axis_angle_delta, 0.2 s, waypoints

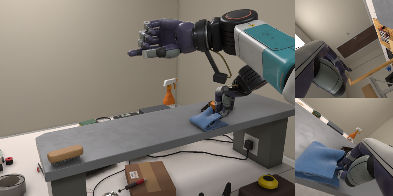R 525 -306 42, 12 -17 -98, 55 -81 21, 1, tips 15 40 123, 21 59 122, 4 54 125, -13 50 119, -28 52 106. L 698 109 311, 83 54 -15, -54 84 0, 0, tips 23 -46 81, 17 -55 121, 6 -37 88, -9 -32 81, -20 -32 72. Camera 486 720 409, 28 -91 -30, -96 -28 -1

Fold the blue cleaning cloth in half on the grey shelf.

right position: -0.1 -0.1 0.1; rotation: 0.03 -0.23 -0.97 0.1; gripper: 0.0; thumb: 0.1 1.6 -0.6; index: -0.1 -0.5 -0.1; middle: 0.1 -0.8 -0.4; ring: 0.0 0.0 0.0; little: 0.0 0.0 0.0
left position: -0.1 -0.3 -0.2; rotation: -0.21 0.68 -0.70 0.7; thumb: -0.2 0.1 -0.1; index: 0.1 0.5 -0.1; middle: 0.0 0.1 -0.1; ring: 0.1 0.1 -0.4; little: 0.1 0.0 -0.1
